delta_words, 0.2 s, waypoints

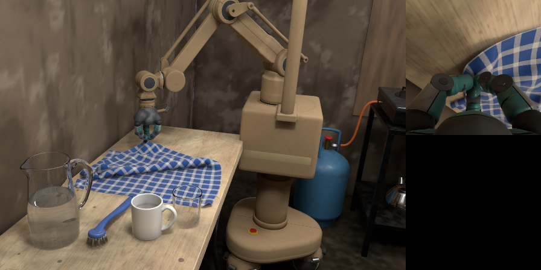R -196 535 1400, 1 100 -2, 26 -2 -96, 1, tips 0 -11 113, 9 5 113, -10 6 114. Camera 592, 1 35 94, 100 -4 0

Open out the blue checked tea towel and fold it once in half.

R right 1 up 11 near 5 tipaway 0 close 1t500506495i489494488m511494488
